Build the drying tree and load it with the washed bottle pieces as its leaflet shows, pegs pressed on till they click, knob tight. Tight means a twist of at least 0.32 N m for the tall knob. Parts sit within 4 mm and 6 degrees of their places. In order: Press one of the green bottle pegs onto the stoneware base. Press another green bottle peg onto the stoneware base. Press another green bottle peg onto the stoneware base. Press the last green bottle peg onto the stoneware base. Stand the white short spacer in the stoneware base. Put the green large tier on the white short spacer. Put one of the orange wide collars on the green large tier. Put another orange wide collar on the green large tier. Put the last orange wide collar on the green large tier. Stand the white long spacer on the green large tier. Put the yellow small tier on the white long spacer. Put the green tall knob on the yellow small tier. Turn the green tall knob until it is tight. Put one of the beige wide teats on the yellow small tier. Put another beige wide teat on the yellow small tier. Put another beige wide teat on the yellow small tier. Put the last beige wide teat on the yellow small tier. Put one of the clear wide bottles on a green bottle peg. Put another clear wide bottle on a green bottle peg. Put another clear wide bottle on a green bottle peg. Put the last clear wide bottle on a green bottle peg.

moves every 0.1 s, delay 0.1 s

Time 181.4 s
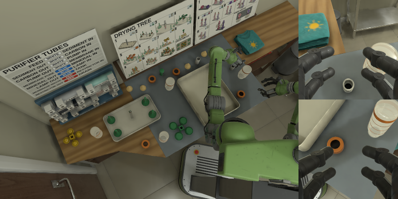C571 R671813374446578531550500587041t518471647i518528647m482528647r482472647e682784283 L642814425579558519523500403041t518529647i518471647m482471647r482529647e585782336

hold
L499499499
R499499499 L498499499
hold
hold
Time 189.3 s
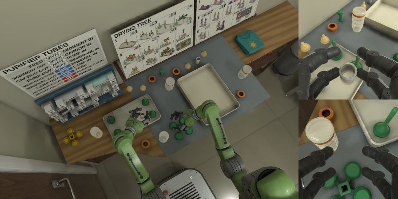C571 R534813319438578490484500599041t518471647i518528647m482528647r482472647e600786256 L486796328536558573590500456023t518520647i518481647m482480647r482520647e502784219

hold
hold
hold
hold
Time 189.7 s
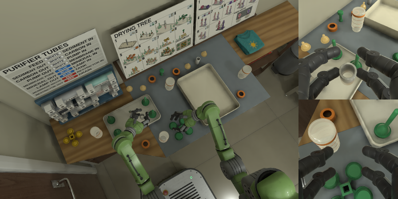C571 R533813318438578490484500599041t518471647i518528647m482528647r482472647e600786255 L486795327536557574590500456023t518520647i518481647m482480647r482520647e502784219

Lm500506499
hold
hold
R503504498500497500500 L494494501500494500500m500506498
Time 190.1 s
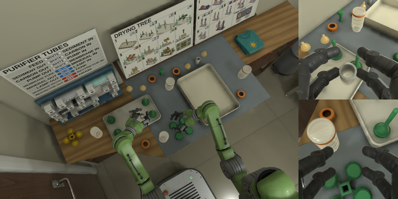C571 R533813318438578490484500599041t518471647i518528647m482528647r482472647e600786255 L486795327536557573590500456023t518520647i518481647m482480647r482520647e502784219

R507510498500493501500 L486489506500487500500
R511517498500490501500 L478480512500479500500
R515520497500487501500 L472473516500473500500
R516522497500486501500 L470472516501472500500r500494498
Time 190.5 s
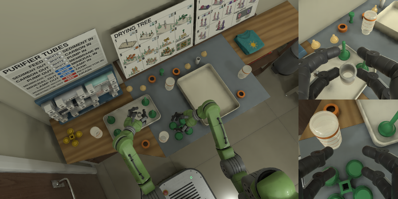C571 R536817317439577485476500597041t518471647i518528647m482528647r482472647e600787256 L480792330524558578596500471023t518520647i518481647m482480647r482520647e502783219

R516521497500486501500 L472479514501474501500
R513518497500489500500 L479496509500480501500
R510512497500491500500 L488511505500488500500
R506506498 L495514501
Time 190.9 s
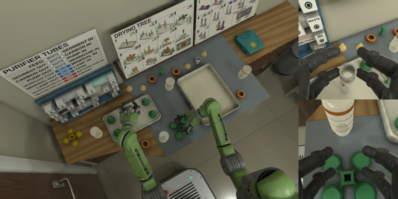C571 R542826316441577473458500591041t518471647i518528647m482528647r482472647e601788259 L469784336496558582600500505023t518520647i518481647m482480647r482520647e503780223

R502502498500498500500 L499507499
L500499498501499501500m500506498
L501499498
R501499499
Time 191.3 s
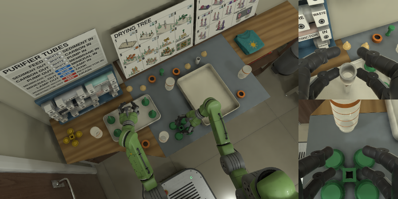C571 R543827316443576471454500589041t518471647i518528647m482528647r482472647e601788260 L467788337492557582600500510023t518520647i518481647m482480647r482520647e504782222

hold
hold
R500502500 L500506499
R501505500 L500514499
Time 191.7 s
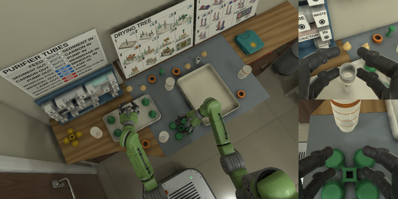C571 R543827316443576471454500589041t518471647i518528647m482528647r482472647e601788260 L467788337492557582600500510023t518520647i518481647m482480647r482520647e504782222

R502508501 L500518499
R502509502 L500518499
R501511502 L501523499500500500500
R501512501 L502530498
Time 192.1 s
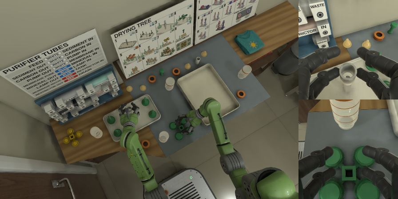C571 R544830317443577471454500589041t518471647i518528647m482528647r482472647e601789261 L467794337492557582600500510023t518520647i518481647m482480647r482520647e505784221

R501512501 L502538498
R501511501500500500500 L500543498500500500500r500493499
R501510500 L500549498m500507498r500494499
R501509499 L500548498
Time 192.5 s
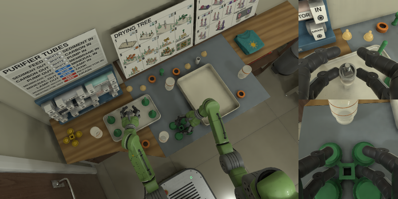C571 R544835317443576470454500589041t518471647i518528647m482528647r482472647e600791262 L467809336492558581600500510023t518520647i518481647m482480647r482519646e506789218

R501507499 L500543498
R501506498 L500533498
R500505498 L500522498
R500503499 L500514498r500494498
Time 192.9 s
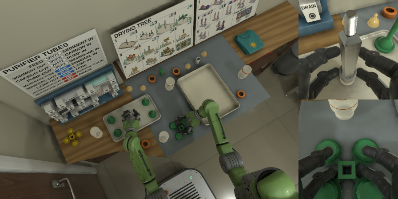C571 R544839317443576470454500589041t518471647i518528647m482528647r482472647e601792261 L467828336492558581600500510023t518520647i518481647m482480647r482519647e507795216

R500501500 L500506499
L501502499m500507498
hold
hold
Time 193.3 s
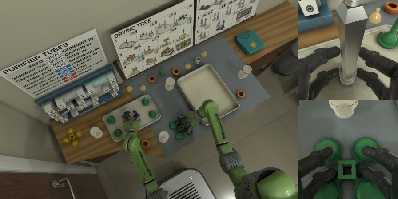C571 R544840317443576470454500589041t518471647i518528647m482528647r482472647e601792261 L467831336492557581600500510023t518520647i518481647m482480647r482519647e507796216

hold
Lm500508498
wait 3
R499499499t500506500i500495500m500494500r500506500 Lt500505500i500494500m500502498r500501498
R499499498t500511500i500490500 Lt500509500i500490500m500496499r500506499
R499499498t500505500i500495500m500494500r500506500 Lm500494499r500508499
R499498499t500505500i500495500m500494500r500506500 Lm500493500r500507500
Rt500503499i500496499m500496499r500505499 Lm500494501r500505501
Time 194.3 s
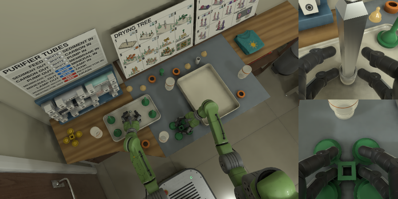C571 R544840317443576470454500589026t518480647i518522647m482523647r482477647e600793261 L467831336492558581600500510039t518528647i518473647m482477645r482524646e507796216

R500499499t500512496i500483494m500484494r500517494
Rt500519492i500473488m500473488r500528487
Rm500473487
Rt500490504i500512506m500498501r500501501
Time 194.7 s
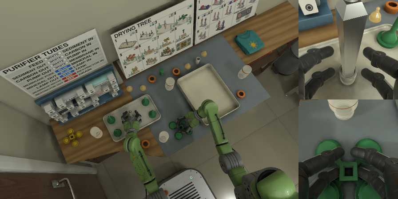C571 R544840317443576470454500589000t518492643i518506641m482519646r482481646e600792261 L467831336492558581600500510042t518529647i518471647m482472646r482529646e507796216

Ri500514506r500501501 L500499499
Ri500513505r500502500 L499499499
Rr500504499 L499499500
Rm500496499
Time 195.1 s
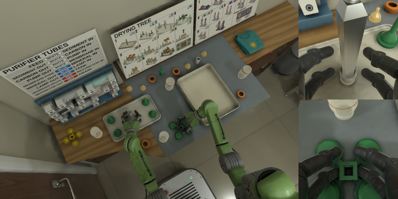C571 R544840317443576470454500589017t518483646i518516646m482520648r482479647e600792261 L467831336492558581600500510042t518529647i518471647m482472646r482529646e507796216

Rr500505499
Rm500495499
Rr500506499
R501496499m500494498 L500491499
R501490499r500506498 L501477500
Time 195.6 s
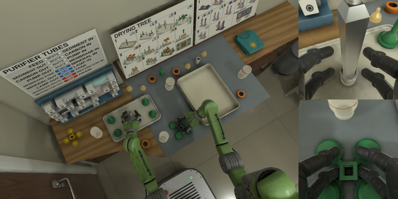C571 R544840317443576470454500589020t518482647i518518646m482520648r482480648e600792261 L467831336492558581600500510042t518529647i518471647m482472646r482529646e507796216

R501484500r500507498 L502460500
R501481499m500493498 L504448498
R501481499r500507497 L504440498
R501483499r500508497 L502439498
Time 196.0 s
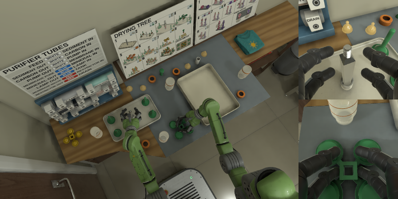C571 R544834317443577471454500589020t518482647i518518646m482520647r482480648e600790261 L468814336492557581600500510042t518529647i518471647m482472646r482529646e507792217

R501488500m500492497 L502448495498500499500
Rr500508497 L504463489494499499500
R500498499m500491497r500509497 L509486481488498499500
L514510471482497498500
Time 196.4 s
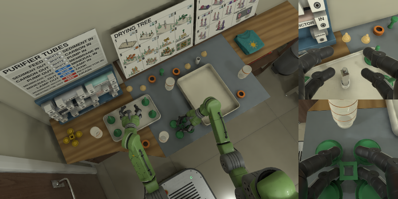C571 R544830318443576470454500589020t518482647i518518646m482520647r482480647e600788262 L469796333491562578599500511042t518529647i518471647m482472646r482529646e506784219

L520528462476497497500
Rm500490497 L524536457473496496500e508498497
Rr500510497 L525539455471496495500e506501501
L525541454470495494500e505502503
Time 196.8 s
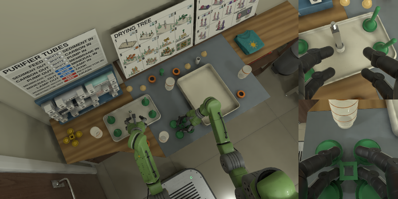C571 R544830317443576470454500589020t518482647i518518646m482520647r482480647e600788262 L477807317491584554599500516042t518529647i518471647m482472646r482529646e509781217

Rm500489497 L523541457471496494500e504500503
Rr500511496 L520542460475496495500e504502502
Rm500489496 L515538469481497496500e503504501
L509532481489499497500
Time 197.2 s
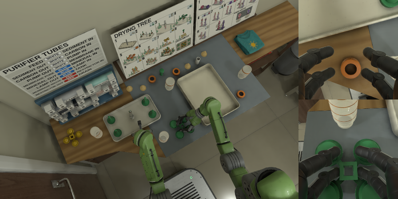C571 R544830318443576470454500589020t518482647i518518646m482520647r482480647e600788262 L487826299495598518597501522042t518529647i518471647m482472646r482529646e512783216

Rm500488496r500512496 L504523491495500498500
hold
hold
Rm500487496
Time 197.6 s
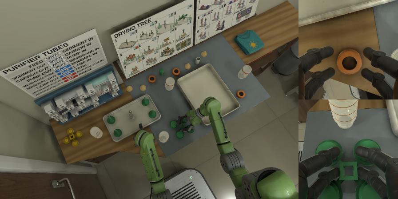C571 R544830317443576470454500589020t518482647i518518646m482520647r482480647e600788262 L488831296497599514597500522042t518529647i518471647m482472646r482529646e512785216

Rr500513496
L501504499t500506500i500495500m500494500r500505500
L501512499t500511500i500489500m500488500r500511500
Rm500486495r500514496 L502519499t500510500
L501523499i500493500r500507500
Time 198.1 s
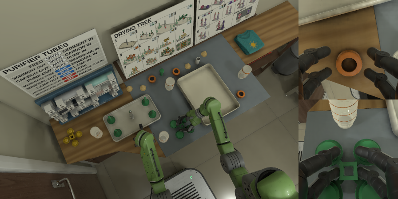C571 R544830317443576470454500589020t518482647i518518646m482520647r482480647e600788262 L488835296497599513597500522057t518537647i518464647m482464647r482536647e512785216

L501522499
L501517499
Rm500485495r500515495 L501510499
hold
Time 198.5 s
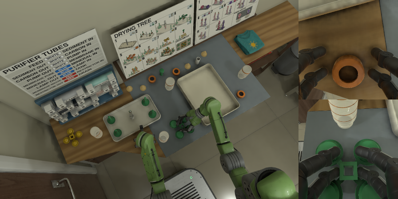C571 R544830318443576470454500589020t518482647i518518646m482520647r482481647e600788262 L488843297497599513597500522064t518540647i518460647m482460646r482540647e512789215

hold
Rm500484495
hold
Rm500484494r500516494 Lt500495500i500505500m500505500r500495500
L501499498
L502499498500500501500t500495500i500505500m500505500r500495500
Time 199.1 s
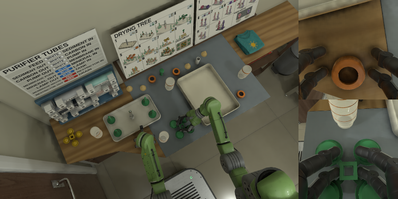C571 R544830317443576470454500589020t518482647i518518646m482519647r482481647e600788262 L488844296497599513597500522062t518539647i518461647m482461646r482539647e513789215

Rm500483494 Lt500496500i500505500m500505500r500495500
Rr500517494 Lt500492498i500512498m500511498r500489498
Lt500498500i500502500m500502500r500498500
Rr500517493 Li500499500m500501500r500499500
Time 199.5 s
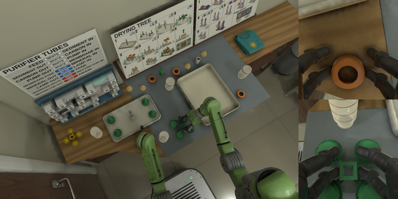C571 R544830317443576470454500589020t518482647i518518646m482519647r482481647e600788262 L489843296496599513597501522047t518532646i518469646m482467646r482533646e513789214

Rm500483493
Rm500482493r500518493 Lm500501500
hold
R500486499 L501494499m500502500r500498500
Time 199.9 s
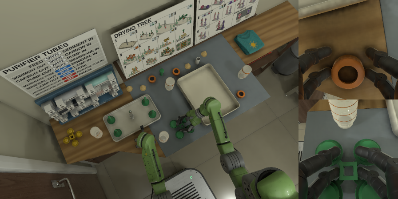C571 R544830317443576470454500589020t518482647i518518646m482519647r482481647e600788262 L489843296496599513597501522048t518532647i518468646m482467646r482533647e513789214

R499469500500501500500r500518493 L501486499
R493452501500505500500e497484503 L499478498
R484443500500509500500m500481493e495489505 L496475497
R472442501500515500500e492494504 L489476497500499500500m500503500r500497500
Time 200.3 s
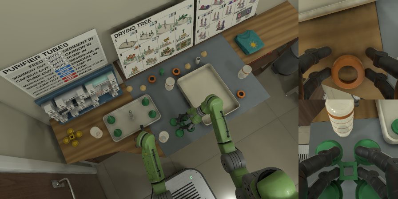C571 R541813318441576474460500592020t518482647i518518646m482519647r482481647e600783262 L488836296496599514597501522048t518532647i518468646m482467647r482533647e513786215

R462449504500521500500m500481492r500519492e489496503 L482479496
R451459507500527500500e484497501 L474481495500498500500
R441468511500532500500 L468481494500498500500
R436478512500535501500 L465481494500498500500m500503500
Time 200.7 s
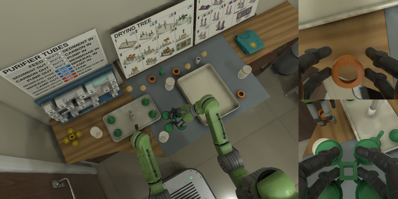C571 R525797321437577493489500599020t518482647i518518646m482519647r482481647e596782263 L480829295496599514597501525048t518532647i518468646m482467647r482533647e510784216

R435484513501537501500m500480492r500520492 L462479494499497500500
R436488514501538501500 L462478495499497500500r500497500
R437488515501538501500 L462477496500497500500
R436487514501537500500 L463478495m500504499r500496499
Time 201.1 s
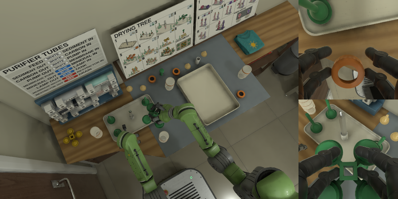C571 R499791328441577524539501592020t518482647i518518646m482519647r482481647e583780263 L465821293496599513596500528048t518532647i518468646m482467647r482533647e504779219

R435485514502537500500 L463478495500498500500
R438488513502534501500 L467480495500498501500
R445494513502530501500m500479492r500521492 L472483496500498501500
R462505510502522500500 L479487496500498501500
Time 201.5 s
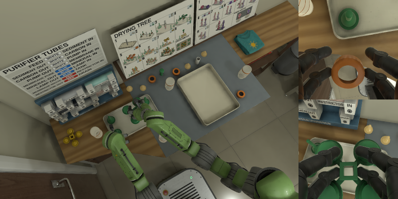C571 R473787335460578549578501562020t518482647i518518646m482519647r482481647e561769266 L450812291496599513595500531048t518532647i518468646m482468647r482533647e497773223

R481516504502512500500 L486489497
R496518501502505501500 L494493498r500496499
L500495499
Rr500522491
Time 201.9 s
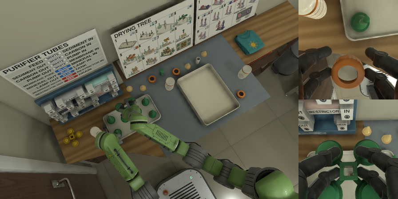C571 R465792337469577556588500548020t518482647i518518646m482519647r482481647e550763267 L444809291495599513595500532048t518532647i518468646m482467647r482532647e493770225

Rm500478491 Lm500504499
Re497502503
hold
L501499500r500495500
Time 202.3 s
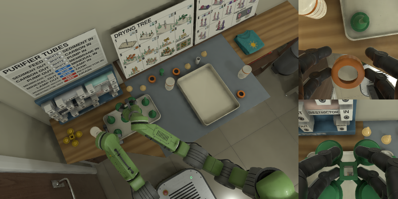C571 R465792337468576557587500548020t518482647i518518646m482519647r482481647e550764267 L444809291495599513595501532048t518532647i518468646m482468647r482532646e493770225

Rr500523491 L502499500
R503499499 L503499500
Rm500477491 Lm500505499
hold
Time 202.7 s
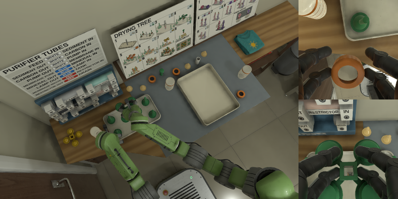C571 R465792337468576557587500549020t518482647i518518646m482519647r482481647e550765266 L444809291495599513595501532048t518532647i518468646m482467646r482532647e493770225

Lr500495499
R501501500e501494501
R503506500r500524491e502497501 Lm500505500
R504512500e502503501
R504516500e501509501 Le499500502
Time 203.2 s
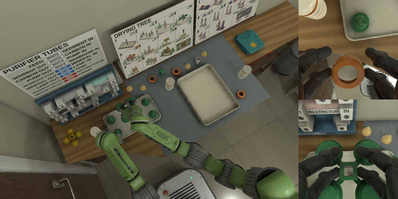C571 R465793338468576556587500549020t518482647i518518646m482519647r482481647e551763266 L444809291495599513595501532048t518532647i518468646m482467646r482532647e493769225

R502516500m500476490r500524490e500508501
R501522500 L501499500
R501530500 Lm500506499
R502541502
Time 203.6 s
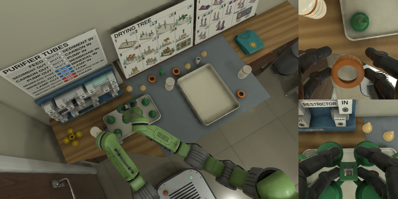C571 R466800337469576556587500548020t518482647i518518646m482519647r482481647e552767266 L444809291495599513595501532048t518532647i518468646m482467647r482532647e493769225

R502546504500500500500m500475490
R501543505r500524490 Lr500495498
R500534503
R500524502
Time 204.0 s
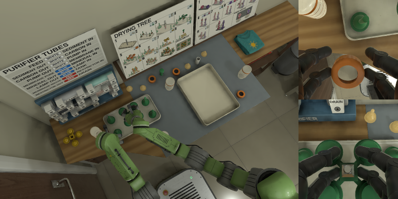C571 R466817337469577556587500549020t518482647i518518646m482519646r482481647e553774265 L444809290495599513595501532048t518532647i518468646m482468647r482532647e493769225

R499515502m500475490
R500507502 Lm500506498
Lr500495500
Rr500525490
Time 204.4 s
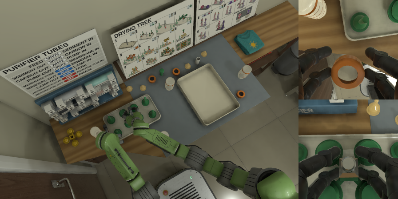C571 R466824337469577556587500549020t518482647i518518646m482519646r482481647e553776265 L444809291495599513595501532048t518532647i518468646m482468647r482532646e493769225

Rm500474490 Lm500506499
hold
Rt500495500i500505500m500479491r500520491
Rt500490500i500510500m500485492r500513492
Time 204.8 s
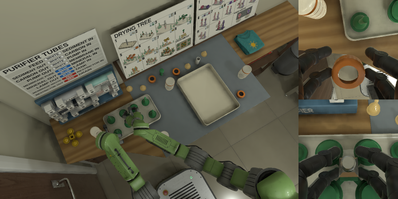C571 R466824337469577556587500549023t518480647i518519646m482519647r482481647e553776265 L444809291495599513595501532048t518532647i518468646m482468646r482533647e493769225

Rm500487493r500511493 Lr500494499
Ri500506500m500489494r500510494 Lm500505500
Rm500491496r500509496 Lr500493499
Rm500493497r500507497
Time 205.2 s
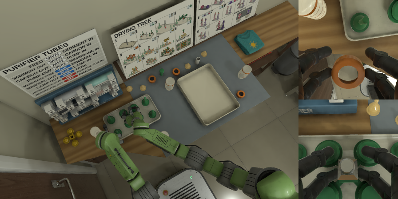C571 R466825337469577556587500549040t518472647i518528647m482519644r482480644e553776265 L444809291495599513595501532048t518532647i518468646m482468646r482533646e493769225

Rm500494498r500506498
Rm500496499r500504499
Rm500498500r500503500
Rm500499500r500502500
Rm500500501r500500501
Rm500502501r500499501 Lm500506499
Rm500503501r500498501
Rm500504501r500496501
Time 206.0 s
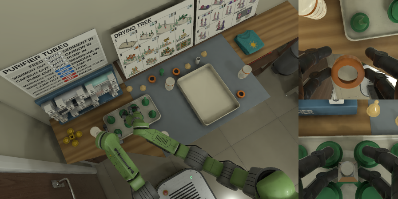C571 R466824338469577556587500549040t518472647i518528647m482522645r482478645e553776265 L444809291495599513595501532048t518532647i518468646m482468647r482532646e493769225

Rm500506501r500494501
hold
hold
Lm500507499
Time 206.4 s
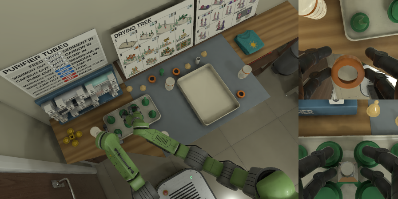C571 R466824338469577556587500549040t518472647i518528647m482527646r482473646e553776265 L444809291495599513595501532048t518532647i518468646m482468647r482532646e493769225

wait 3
R501485500
R501469501
R501451501
R502443500 Lr500494500
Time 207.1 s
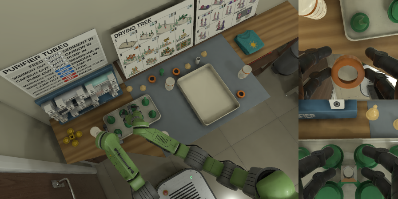C571 R465816338469576556587500549040t518472647i518528647m482528646r482472646e553773266 L444809291495599513595501532048t518532647i518468646m482468647r482532647e493769225

R501440499
R503447499 Lm500507498
R514465499
R528483500 Lr500493499
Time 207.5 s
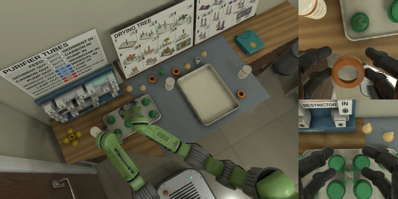C571 R466796338469576556587500549040t518472647i518528647m482528646r482472646e552765266 L444809291495599513595501532048t518532647i518468646m482468647r482533647e493769225

R543503503 Lm500506499r500493498
R554513505
R561520505 Lr500493498
R564521504 Lm500506499
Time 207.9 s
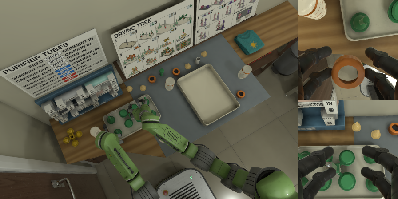C571 R481795339468576556587500549040t518472647i518528647m482528646r482472646e563772264 L444809291495599513595501532048t518532647i518468646m482468646r482532647e493769225

R567521504501501500500
R569521503
R567519502 Lr500493499
R561517500
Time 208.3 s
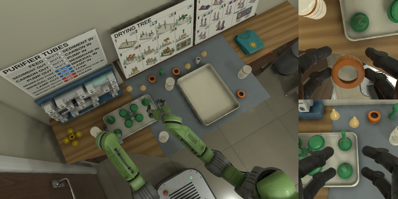C571 R511804340468575557587500549040t518472647i518528647m482528646r482472646e587785255 L444809291495599513595501532048t518532647i518468646m482468646r482532647e493769225

R548514500
R535511501
R519506501500501500500
Lm500506500
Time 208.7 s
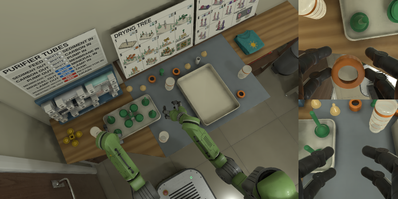C571 R527808341468576557587500548040t518472647i518528647m482528646r482472646e595788250 L444809291495599513595501532048t518532647i518468646m482468646r482532647e493769225

hold
hold
Lm500506499r500493499
B501500500
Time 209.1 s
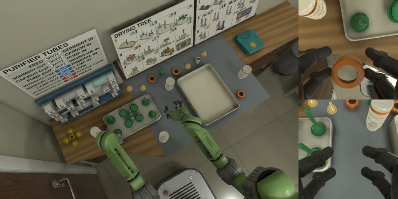C571 R529809341468576557588500548040t518472647i518528647m482528646r482472646e596788250 L444809291495599513595501532048t518532647i518468646m482468647r482532647e493769225

B507500500
B518500500
B530500500
Lm500506498 B540501500
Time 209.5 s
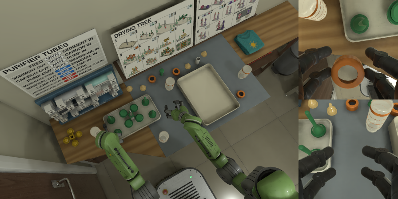C571 R528808342468575558588500548040t518472647i518528647m482528646r482472646e594788252 L443808292495599513595501532048t518532647i518468646m482468647r482532647e491769228

B546501500
B550501499
Lm500507499 B550500499
B546500500
